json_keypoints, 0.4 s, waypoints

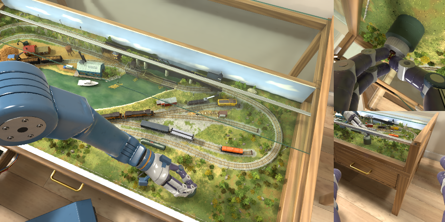R 619 -341 168, 32 92 -22, 94 -30 14, 126, tips 0 -75 146, 12 74 147, -12 74 147. L 646 110 60, 60 -60 -53, 34 79 -50, 0, tips 0 8 145, 12 -8 147, -12 -6 146. Camera 539 4 796, 17 43 -89, 93 -38 -1
{"right": {"points": [579.8, -451.4, 194.3, 549.7, -319.3, 157.1, 687.6, -362.7, 178.2], "thumb": [0.0, -74.9, 145.6], "index": [11.5, 73.6, 146.7], "middle": [-11.5, 73.6, 146.7]}, "left": {"points": [573.7, 181.1, 124.1, 649.2, 117.5, 55.2, 642.3, 101.6, 65.2], "thumb": [0.0, 8.0, 145.0], "index": [11.5, -7.8, 147.0], "middle": [-11.5, -5.6, 146.1]}}

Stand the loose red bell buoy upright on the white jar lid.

{"right": {"points": [580.0, -451.4, 194.2, 549.8, -319.3, 157.0, 687.7, -362.7, 178.1]}, "left": {"points": [573.3, 180.7, 123.2, 650.6, 121.4, 51.6, 640.1, 97.0, 66.9], "thumb": [0.0, 17.1, 145.5], "index": [11.5, -13.5, 147.0], "middle": [-11.5, -12.5, 146.3]}}
